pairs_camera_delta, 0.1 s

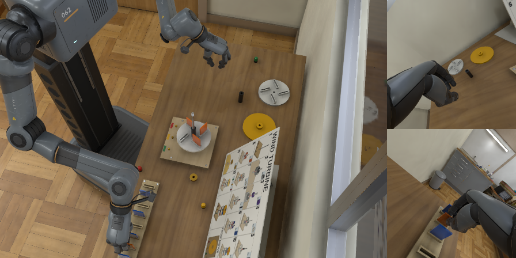R -213 360 1270, -1 59 81, -20 79 -58, 0, tips 17 40 123, 24 54 124, 6 54 124, -13 41 59. L 85 -242 1494, 5 49 87, -99 -6 9, 14, tips 17 -32 123, 25 -62 124, 6 -63 124, -13 -40 67. Base. Camera 1337, -2 -49 -87

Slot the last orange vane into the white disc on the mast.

R: position x=+1 y=-4 z=-7 thumb thumb_x=+5 thumb_y=+30 thumb_z=-16 index index_x=-1 index_y=-17 index_z=-8 middle middle_x=+0 middle_y=-14 middle_z=-8 ring ring_x=+0 ring_y=+1 ring_z=-1 | L: position x=+0 y=+0 z=+0 grip=+1 thumb thumb_x=+0 thumb_y=+1 thumb_z=+0 index index_x=+0 index_y=+0 index_z=+1 middle middle_x=+0 middle_y=+0 middle_z=+0 ring ring_x=+0 ring_y=+0 ring_z=+0
